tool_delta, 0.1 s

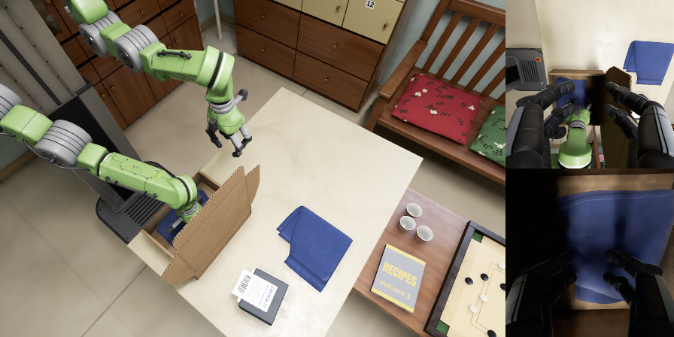R -214 943 344, 0 100 0, -80 0 60, 40, tips 18 -28 147, 18 28 147, -18 28 147, -18 -28 146. L -77 660 474, 5 100 -4, 80 -6 -60, 41, tips 18 28 146, 18 -28 146, -18 -28 146, -18 28 146. Base. Camera 995, -2 86 51, 100 2 0

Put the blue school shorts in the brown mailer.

R500500509501500500499t500499500i500499500m500501500r500500500 L499507498499500500501t500500500i500500500m500500500r500500500 B500500500
